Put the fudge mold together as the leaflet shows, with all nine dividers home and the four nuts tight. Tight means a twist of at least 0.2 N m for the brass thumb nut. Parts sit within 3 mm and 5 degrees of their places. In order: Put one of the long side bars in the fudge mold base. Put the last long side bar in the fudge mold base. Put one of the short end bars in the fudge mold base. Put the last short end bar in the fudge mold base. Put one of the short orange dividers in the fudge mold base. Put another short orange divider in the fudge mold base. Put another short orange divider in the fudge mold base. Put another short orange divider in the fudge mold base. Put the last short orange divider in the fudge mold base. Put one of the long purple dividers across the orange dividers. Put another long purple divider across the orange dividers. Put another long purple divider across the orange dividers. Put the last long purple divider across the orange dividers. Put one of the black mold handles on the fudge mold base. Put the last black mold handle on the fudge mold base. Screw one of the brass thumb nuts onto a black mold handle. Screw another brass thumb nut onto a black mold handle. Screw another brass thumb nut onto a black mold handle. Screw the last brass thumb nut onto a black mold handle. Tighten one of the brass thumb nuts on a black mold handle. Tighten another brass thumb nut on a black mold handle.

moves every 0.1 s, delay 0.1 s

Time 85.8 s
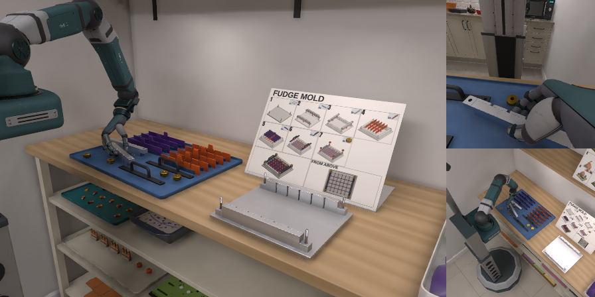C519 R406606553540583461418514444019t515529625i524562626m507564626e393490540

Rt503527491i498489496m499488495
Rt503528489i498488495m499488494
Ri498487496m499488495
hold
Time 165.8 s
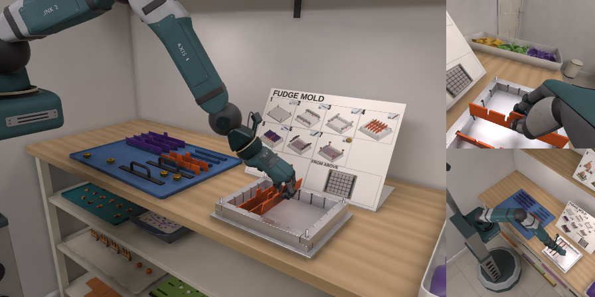C519 R537595447527587542570512430000t515540624i525552625m506553625e449476450

R500506500
R500505500
hold
hold
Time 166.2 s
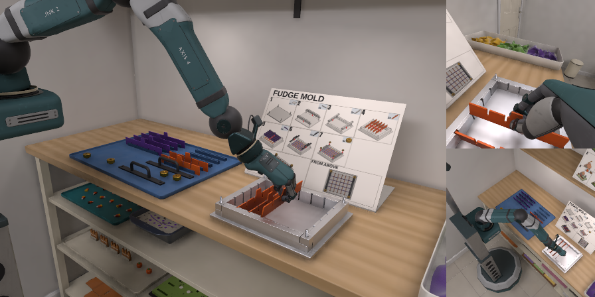C519 R537597447527587542570512430000t515540624i525552625m506553625e450478450

hold
R498503500499500498500
R497506501499499497500
R498508501498498496500
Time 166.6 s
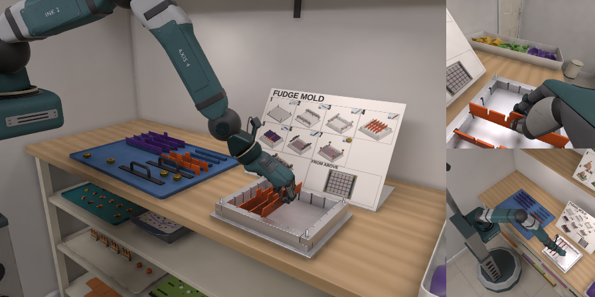C519 R536599447528586541571510430000t515540624i525552625m506554625e450479450

R499508502498498496500
R498509501498498498500
R499510501499499499500
R500509500
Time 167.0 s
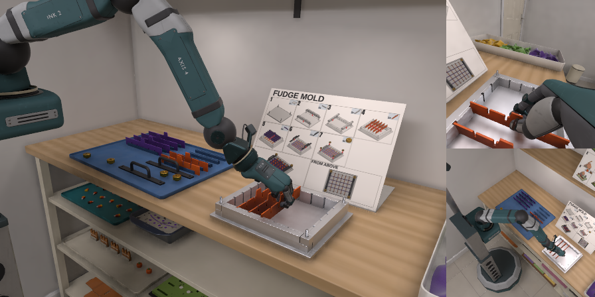C519 R536603447530587540573506432000t515540624i525552625m506554625e452482450

R500507501
hold
hold
R500501500t502509497i498495498m500496498
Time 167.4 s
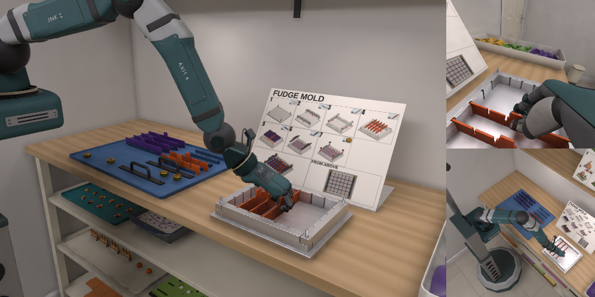C519 R536604447531586540573506432000t515540624i525552625m506554625e452483450

Rt501503499i499498499m500499499
Rt500499500i500501500m500501500
Rt500497500i500503500m500503500
Rt500496500i500505500m500505500
Rm500504500
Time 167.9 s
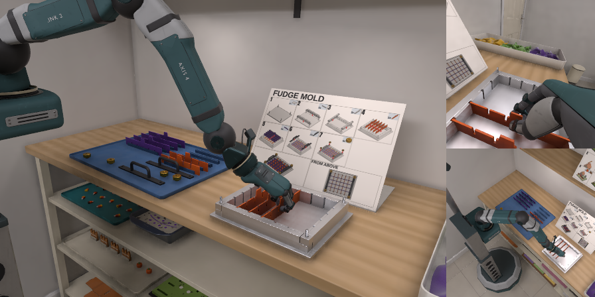C519 R536604447531586540573506432003t515537624i524554625m506556625e452483450

Ri500504500
hold
Rm500501500
R499499500t500499500i500501500
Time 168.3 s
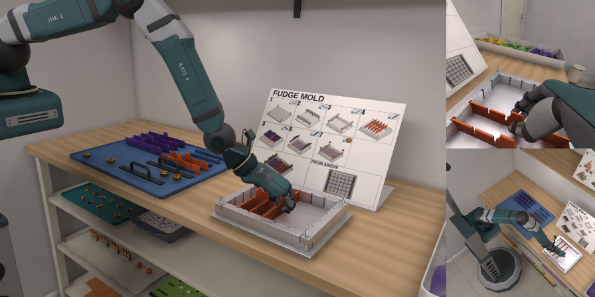C519 R536604447531586540573506432009t515535624i524559625m506559625e452483450

R499498500
R500494500
R500488501
R500481501
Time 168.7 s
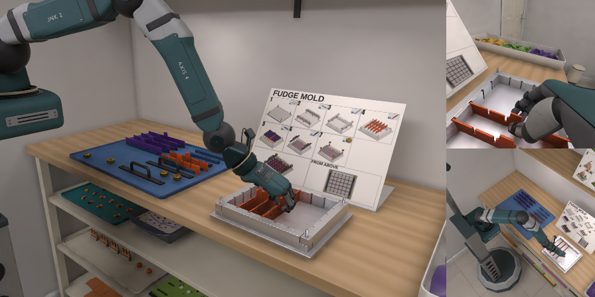C519 R536603447531586540573506432010t515534624i524559625m506560625e451481450

R500477500
R500484500
hold
hold
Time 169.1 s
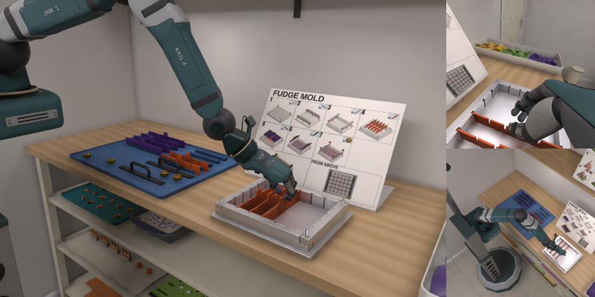C519 R536596447531586540573506432011t515534624i524559625m506560625e449476450

R500500500
R499499501
R496494508498497501500
R492489517496493501500
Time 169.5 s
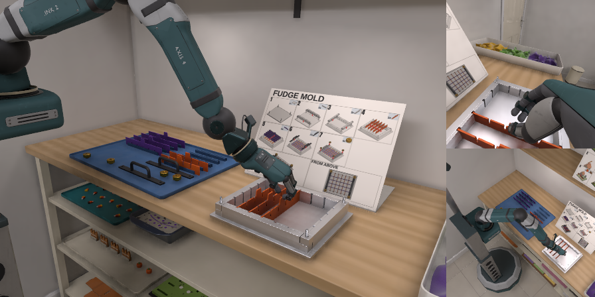C519 R536595448530586540573506432011t515534624i524559625m506560625e449475451

R485487533494487502500
R478489546492483503500
R475491553490480504500
R475492554490478503500
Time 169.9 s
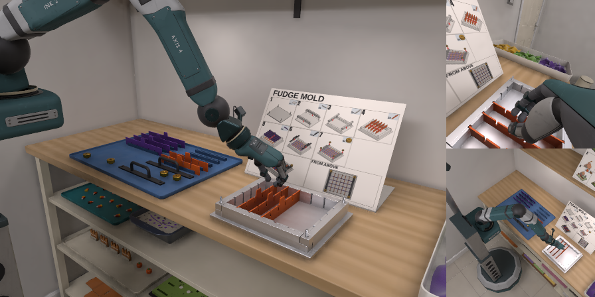C519 R530591459522590537583502445011t515534624i524559625m506560625e446469456

R476493554490478503500
R476495555490478503500i500501500
R474496555490477502500
R471498553490477502500
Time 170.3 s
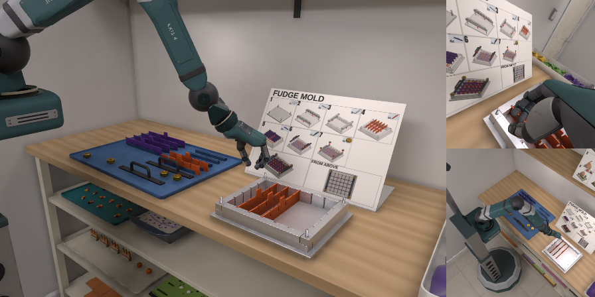C519 R517588483506596526597500477011t515534624i524560625m506560625e441462469

R468499552490476502500
R466501551490475501500t500499500m500501500
R463502550490475500500
R460502548490475500500
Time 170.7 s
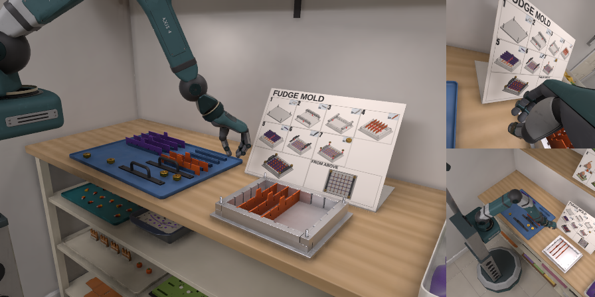C519 R504588503499599512599500512011t515534624i524560625m506560625e436458480

R459502546490474500500
R458503544490474500500
R457505542490474500500
R458506539491474499500
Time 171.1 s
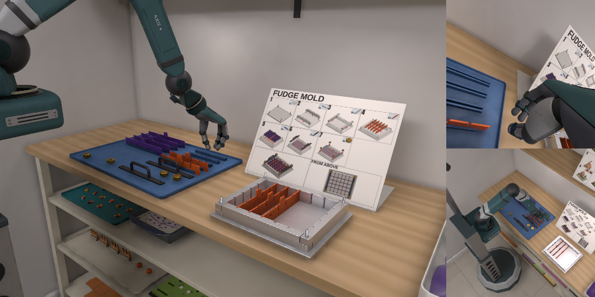C519 R487589520498600496588504547012t515533624i524560625m506561625e430456490

R460507536492476498500
R464508533493479499500
R474510523495485499500
R485510514498492500500
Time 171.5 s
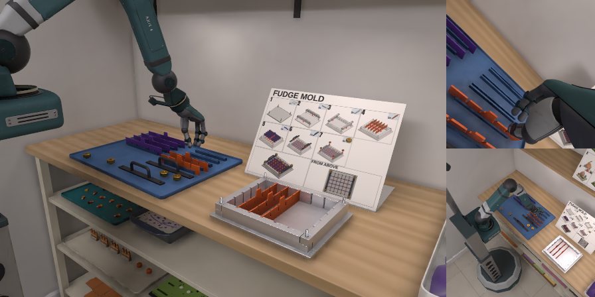C519 R472593533503599484568510573012t515533624i524560625m506561625e425457498

R493506506499497500500
R497502503500499500500
R499500501
hold
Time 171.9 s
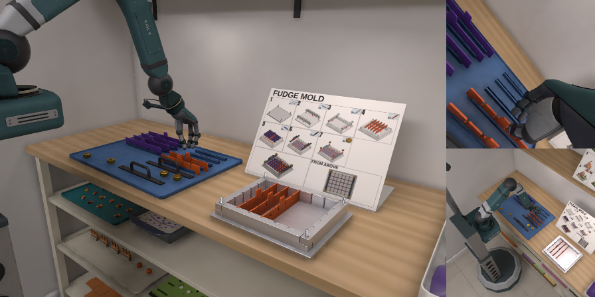C519 R469595535505598483564510576012t515533624i524560625m506561625e425458500

R500501500
R500508500
R499515500
R500517500
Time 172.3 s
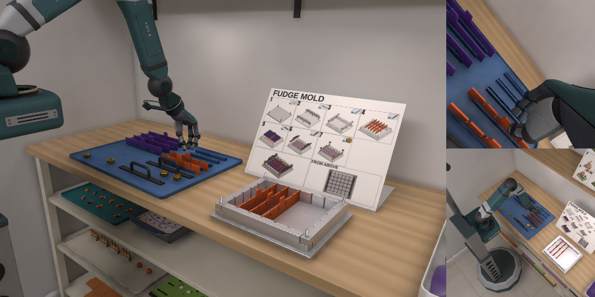C519 R469598535505598483564510576012t515533624i524560625m506561625e427460501

R500516500
R499515500
R499514500t500504500i500496500m500495500
R500510500
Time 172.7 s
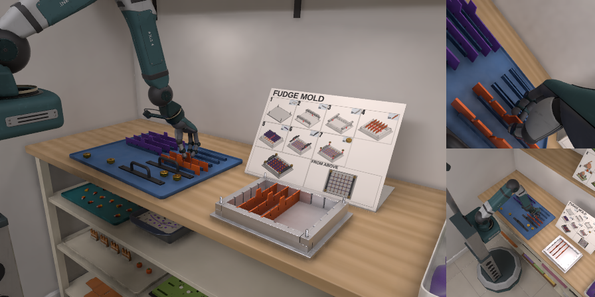C519 R469604535505598483564510576011t515534624i524560625m506560625e429465503

R500504500t500504500i500495500m500495500
Rt500504500i499495500m500495500
Rt500504500i499495500m500495500
Ri500495500m500495500
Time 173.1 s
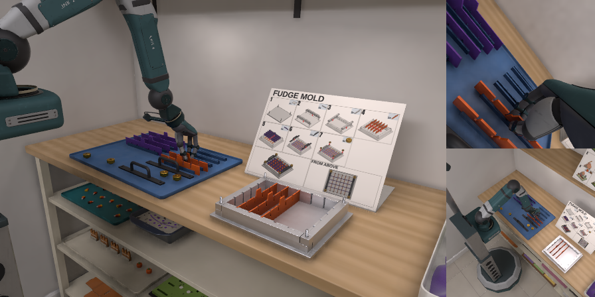C519 R469605535505598483564510576001t515538624i524554626m506554626e430466504

Rt500502499i500499499m500499499
Rt501508497i499497498m500497497
Rt501513495i498496497m499496496
R500499500i498495498m499495497
